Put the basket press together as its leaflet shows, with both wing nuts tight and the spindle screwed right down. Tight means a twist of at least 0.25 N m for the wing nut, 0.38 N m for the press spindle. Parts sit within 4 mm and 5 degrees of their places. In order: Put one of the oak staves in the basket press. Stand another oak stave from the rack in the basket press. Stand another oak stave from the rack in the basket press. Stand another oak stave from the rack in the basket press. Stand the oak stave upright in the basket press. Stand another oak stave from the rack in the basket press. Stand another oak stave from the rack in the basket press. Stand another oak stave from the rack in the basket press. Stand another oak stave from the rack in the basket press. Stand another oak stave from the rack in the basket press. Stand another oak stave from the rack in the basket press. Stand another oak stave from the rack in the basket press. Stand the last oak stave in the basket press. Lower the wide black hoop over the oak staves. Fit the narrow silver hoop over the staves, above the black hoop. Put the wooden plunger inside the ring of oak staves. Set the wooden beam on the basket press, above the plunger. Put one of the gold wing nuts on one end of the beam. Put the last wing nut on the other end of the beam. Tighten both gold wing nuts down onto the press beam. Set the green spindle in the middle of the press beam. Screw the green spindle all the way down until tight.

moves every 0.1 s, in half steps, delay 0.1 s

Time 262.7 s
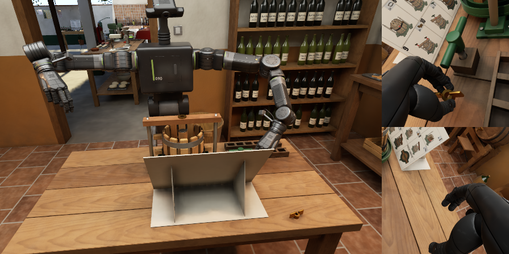C527 R374580458499600500571501429066t515506624i523587626m506587625r490540566l478539559e327554542 L575650472487598512569500572013t515466624i524439625m505438625r490458557l478459552e598563548

L488396490
L475388490
L463390488
L452396486
L439402485
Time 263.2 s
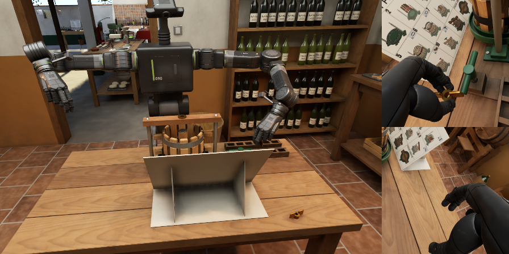C527 R374580458499600500571501429066t515506624i523587626m506587625r490540566l478539559e327554542 L569624470488599511569500572013t515466624i524439625m505438625r490458556l478458551e600557553

L428410487500492500500e500476496
L420416488500478500500e501474497
L415424490500470500500
L407430493499466503500
L403436492499464503500
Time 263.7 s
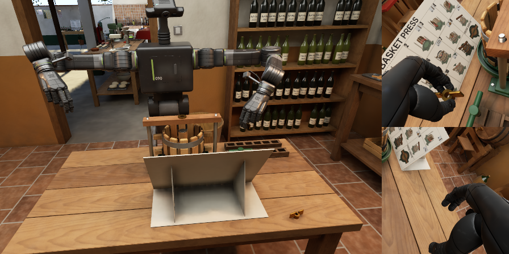C527 R374580458499600500571501429066t515506624i523587626m506587625r490540566l478539559e327553542 L549603466487599509557500582013t515466624i524439625m505438625r490458556l478458551e599551552

L400444496499462503500
L396456497499464503500e482462453
L392464497499464503500
L388468498501464502500
L385470502501462502500
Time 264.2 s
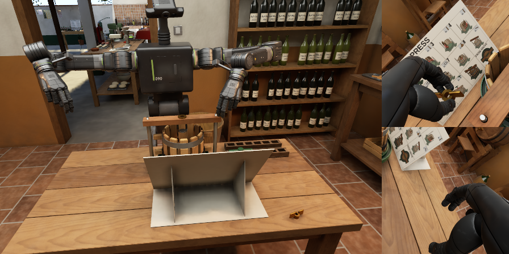C527 R374580458499600500571501429066t515506624i523587626m506587625r490540566l478539559e327554542 L522591465483599503529502596013t515466624i524439625m505438625r490458556l478458551e594542539

L386478505500462500500
L385486508498464501500e423444399
L386492510499466503500e405446399
L387496512499466503500t500482493r500499500e389450401
L387500513498474501500e384460410
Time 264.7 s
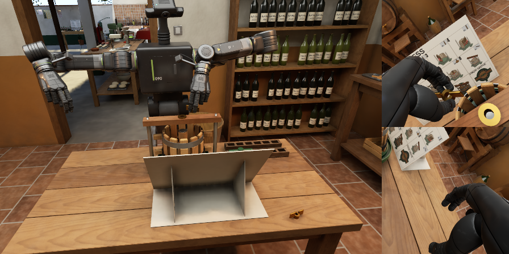C527 R374580458499600500571501429066t515506624i523587626m506587625r490540566l478539559e327554542 L492586466483599497498502600013t515466624i524439625m505438625r490458556l478458551e573528513

L388502515500486500500e382470423
L391506518e388482438
L393512522e387490447
L401516521e394494457
L419514518
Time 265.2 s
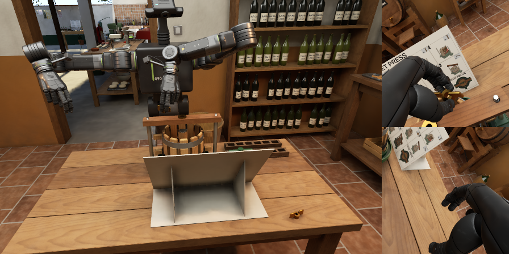C527 R374580458499600500571501429066t515506624i523587626m506587625r490540566l478539559e327553542 L463589470484599496488502599012t514466624i524440625m505438625r490457556l478458551e544523497

L437516516
L451518512
L469514508t501488497i499507498m501507498
L487506505
L499500503t501488496
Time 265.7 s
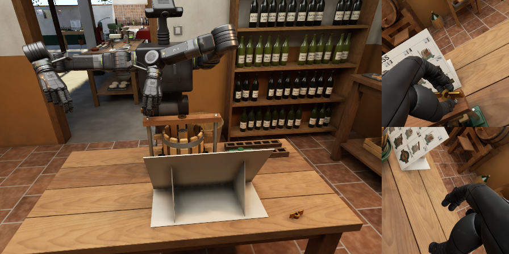C527 R374580458499600500571501429066t515506624i523587626m506587625r490540566l478539559e327553542 L449593473484599496488502599013t513467624i524440625m506438625r490457556l478458551e531525493

Lt502485495m500508496
Lt502483494i498508497
Lt503481493i498509496m499510495
Lm499509496
hold
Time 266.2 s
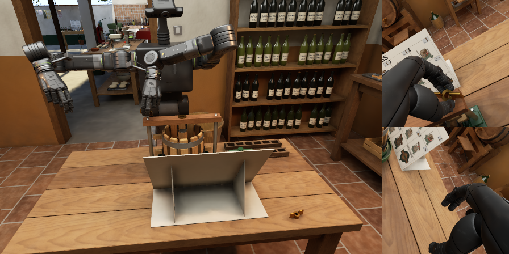C527 R374580458499600500571500429066t515506624i523587626m506587625r490540566l478539559e327553542 L449593473483599496489502599012t514466624i524440625m506438625r490457556l478458551e531525493

Li498509497
hold
hold
L504498500
hold
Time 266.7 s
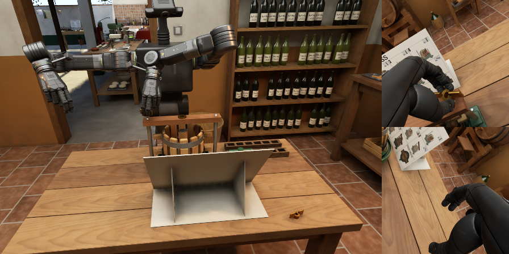C527 R374580458499600500571500429066t515506624i523587626m506587625r490540566l478539559e327553542 L449593473483599496489502599012t514466624i524440625m505438625r490457556l478458551e531525493

hold
hold
L505502502
L506506504
L506510504
L505508502
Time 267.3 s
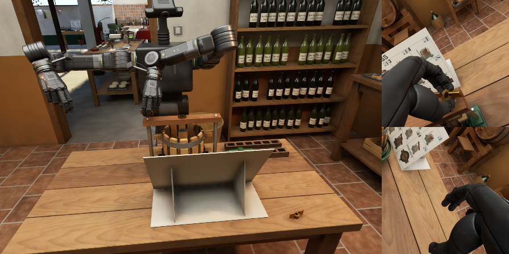C527 R374580458499600500571500429066t515506624i523587626m506587625r490540566l478539559e327553542 L450594474483599496489502599012t514466624i524440625m505438625r490457556l478458551e532526493

L503508503t501486495i499509497
L501506502t501489497i499507498m501507498
L501504502m501507497
L503500501500502500500t501488496
L504500500500514500500
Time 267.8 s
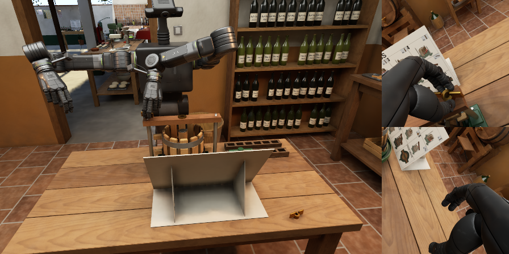C527 R374580458499600500571500429066t515506624i523587626m506587625r490540566l478539559e327553542 L450596474483599496489502599013t515467624i524440625m506438625r490457556l478458551e532527493

L504498500500530500500e530502506
L504498500501538502500
L504498500499540503500
L504498500498538501500t500485495i498508497
L504498500500536500500t500483495i498509497m499508497
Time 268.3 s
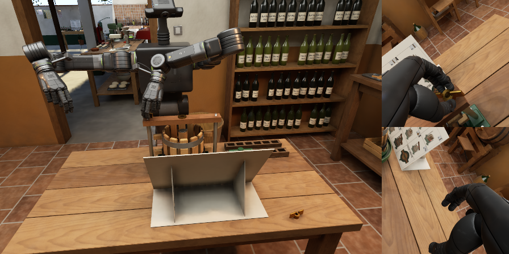C527 R374580458499600500571500429066t515506624i523587626m506587625r490540566l478539559e327554542 L450596473482598500516503599013t516467624i524439625m507438625r490457556l478458551e541529494

L503498501500524500500t499482494i498510497
hold
Li498511496m500509496
hold
Lt499487495i498508497m500507497
